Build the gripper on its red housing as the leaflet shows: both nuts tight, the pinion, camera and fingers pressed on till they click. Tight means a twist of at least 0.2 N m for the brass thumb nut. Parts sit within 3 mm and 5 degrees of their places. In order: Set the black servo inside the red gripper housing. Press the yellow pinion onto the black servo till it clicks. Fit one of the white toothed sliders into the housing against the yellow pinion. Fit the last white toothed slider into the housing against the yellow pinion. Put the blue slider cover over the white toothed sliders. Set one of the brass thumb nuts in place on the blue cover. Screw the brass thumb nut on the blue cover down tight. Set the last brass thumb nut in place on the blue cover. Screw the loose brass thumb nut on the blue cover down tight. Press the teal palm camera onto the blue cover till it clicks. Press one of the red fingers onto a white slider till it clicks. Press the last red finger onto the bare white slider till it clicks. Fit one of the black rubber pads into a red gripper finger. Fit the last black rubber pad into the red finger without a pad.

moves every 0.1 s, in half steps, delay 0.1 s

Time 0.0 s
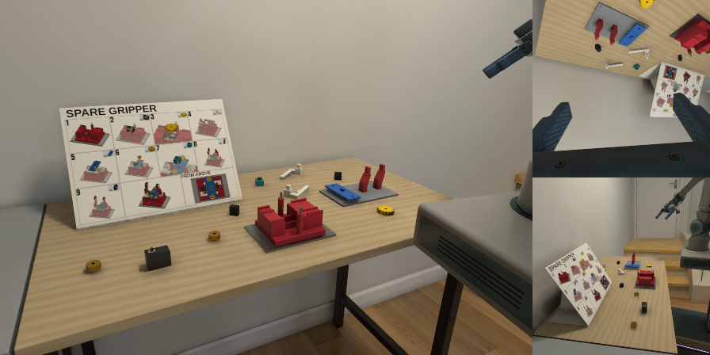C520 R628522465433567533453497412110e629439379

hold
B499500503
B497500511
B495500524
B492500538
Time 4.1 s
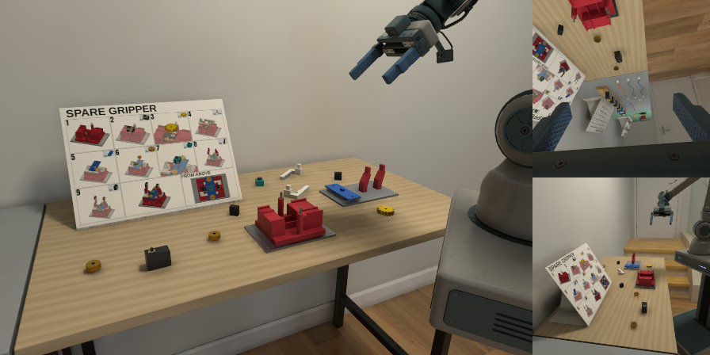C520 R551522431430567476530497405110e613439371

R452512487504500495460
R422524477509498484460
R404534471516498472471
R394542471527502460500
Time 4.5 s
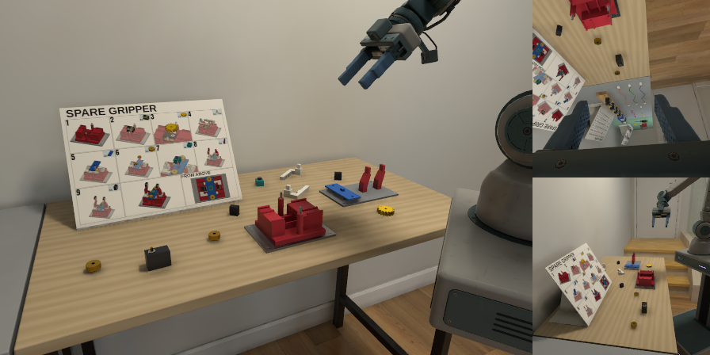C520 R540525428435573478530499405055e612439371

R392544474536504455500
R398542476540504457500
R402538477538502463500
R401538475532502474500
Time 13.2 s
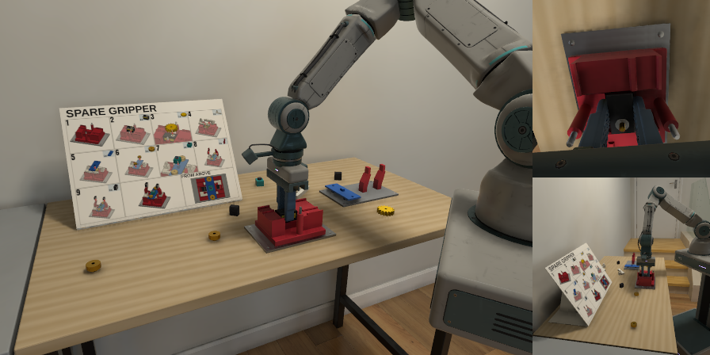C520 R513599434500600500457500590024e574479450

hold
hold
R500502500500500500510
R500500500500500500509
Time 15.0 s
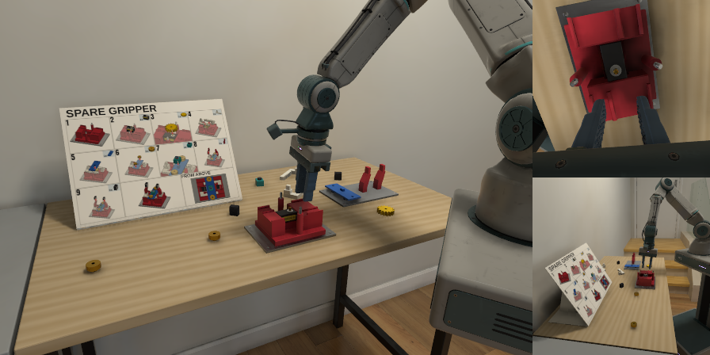C520 R525588440490599507468490594033e590464442

R586500542515528516500
R603504550507534508500
R616514555497538498500
R623520550488538493500
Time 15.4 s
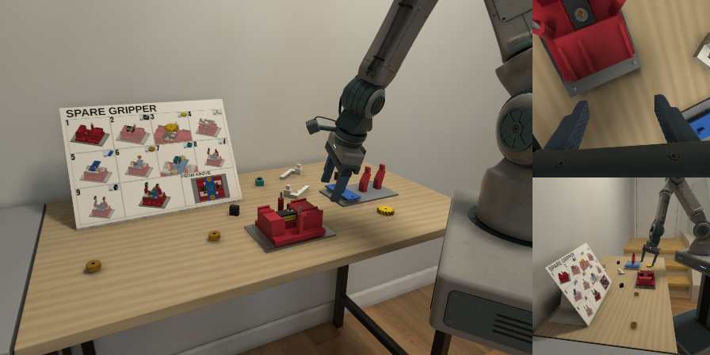C520 R542588448481596520489477597070e594454429

R620524537481534498500
R614528531477532510500
R608536533478530519500e602528544
R598544539482528524500e616544549
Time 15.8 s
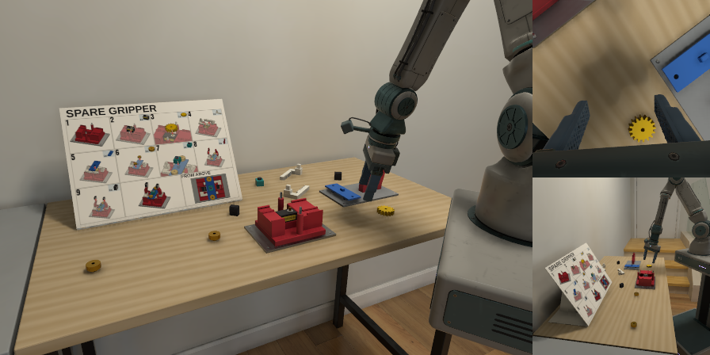C520 R566593456484598513513489599070e607454432

R572548531491520518500e566542545
R543548522497512510500e492530537
R516530509e453512522
R502512507e468502509
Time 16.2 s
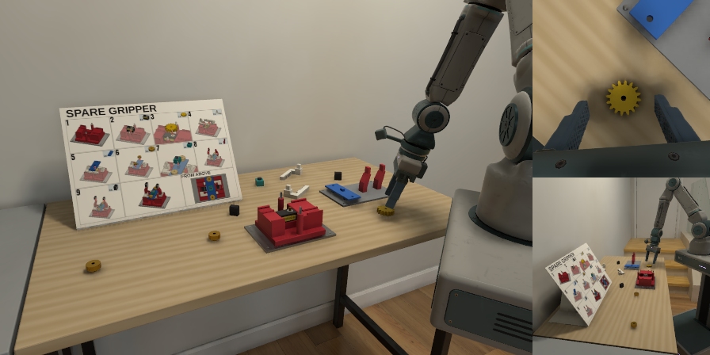C520 R581602462473596508528500596070e620462441

Re490498500
Re496498499
hold
R498504499
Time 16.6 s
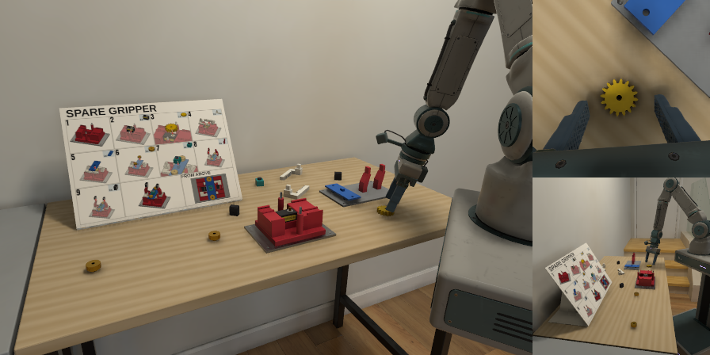C520 R582604463473596508529500596070e616462442

R494514498498500499500e467508510
R488522499498498499500e452514517
R487526500
R492520501
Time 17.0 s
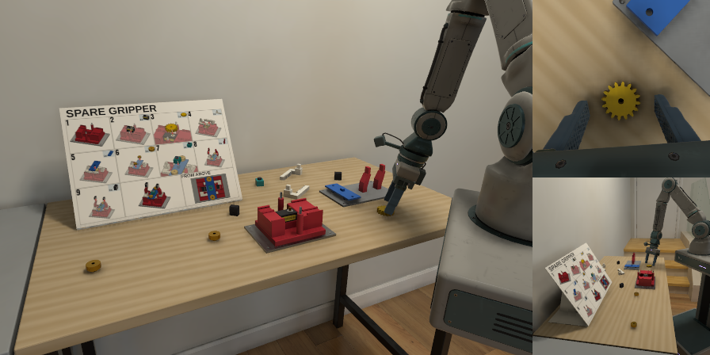C520 R581606462473596508528500596070e611464444

hold
R500504500
hold
R500500500500500500460
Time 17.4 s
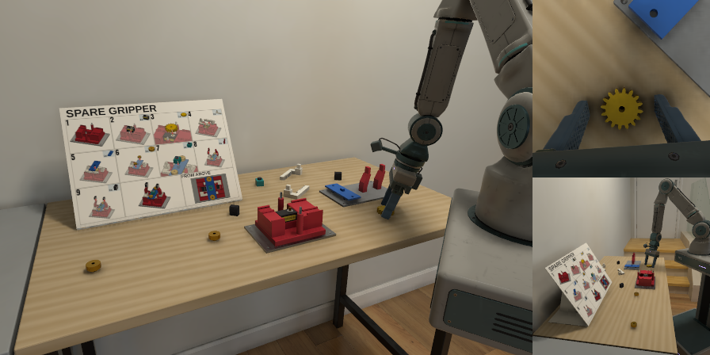C520 R580609463473596508528500596070e605465446

R500498500500500500460
R500500500500500500460
R500500500500500500490
R500500500500500500490
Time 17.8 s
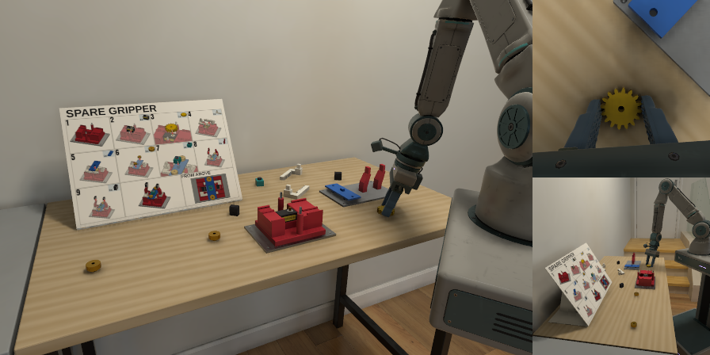C520 R580609463473596507528500596042e605465446

R500500500500500500490
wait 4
R497480498500502500500
R491460496500506500500
R473440490502512494500
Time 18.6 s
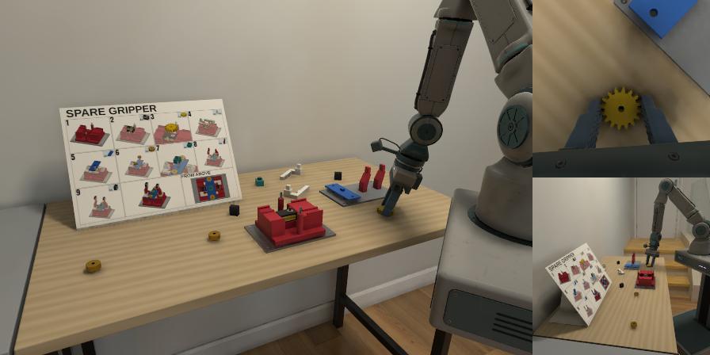C520 R579608462473596507528500596042e606465445

R453436482506518489500
R435444476508522486500
R431456478510524487500
R428462479507524490500
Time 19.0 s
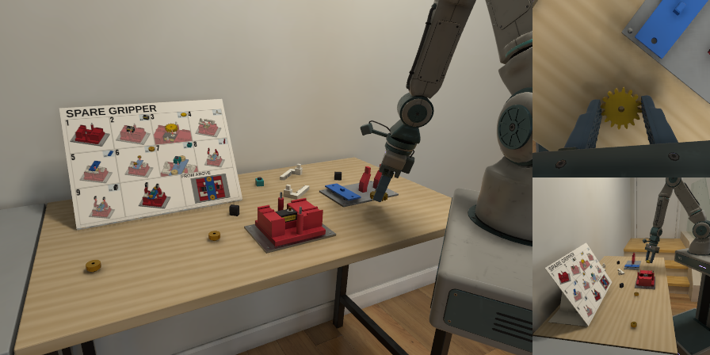C520 R571596460481597513539495592042e599454432

R413464472506524499500
R397466460503528510500
R390470447500528517500
R391476443496528519500
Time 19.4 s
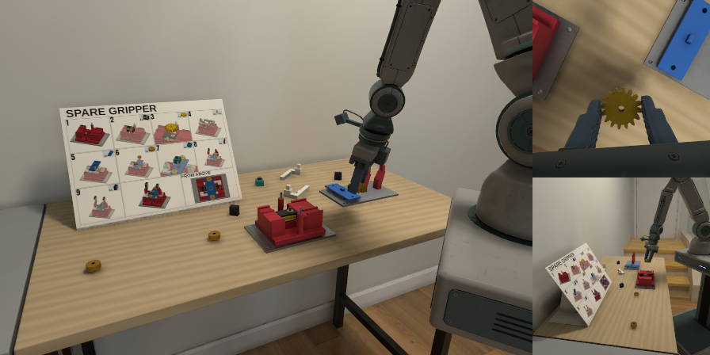C520 R557589455486597520552490585042e582450417

R391482443492528517500
R388490446491530508500
R392500451493528502500
R398508456497524500500
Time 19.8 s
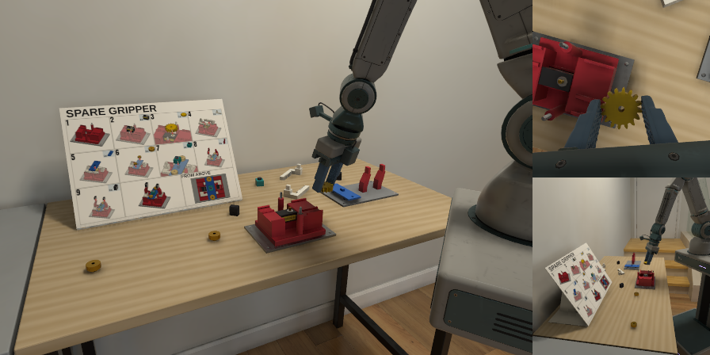C520 R533585443480596520571500570042e573449407

R424518465500516500500
R450524477502508501500
R476520492
hold
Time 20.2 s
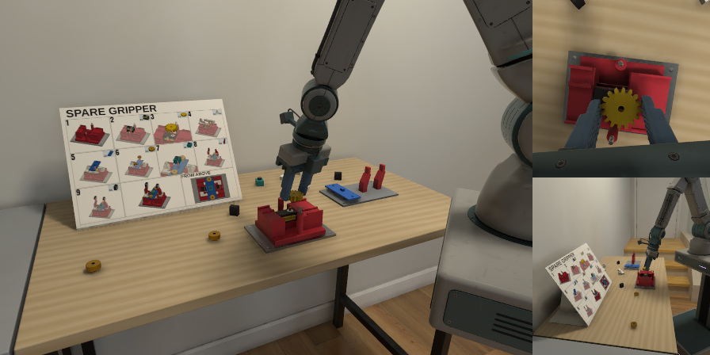C520 R517587437483596522579500561042e560453400

R500500500500500500500
hold
hold
R502512501500502497500
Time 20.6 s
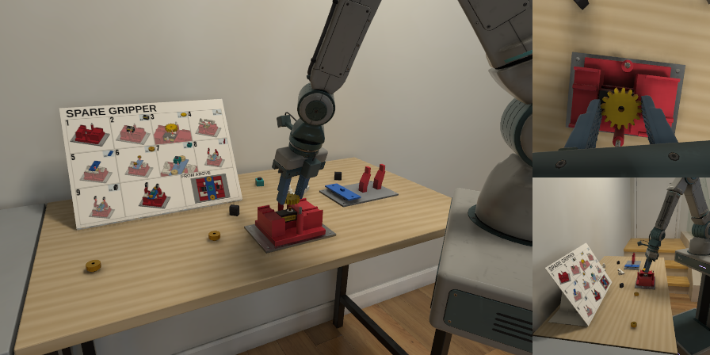C520 R515589436483596522580501560042e558454399

R503520502
R502522501
R500518500
R501516498
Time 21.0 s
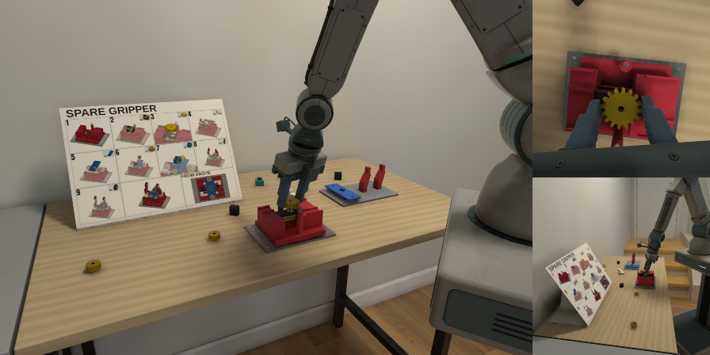C520 R515592436484596522580500560042e555456400

R500518500
R499518502
R499516502
R499518502
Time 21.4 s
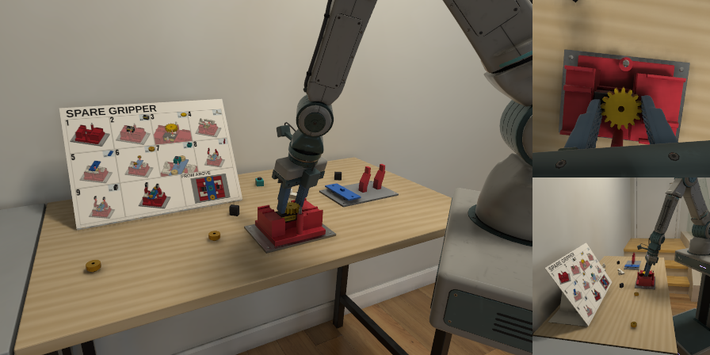C520 R516595436484596522580500560042e553458400

hold
R500510500
R500504500
R501498498
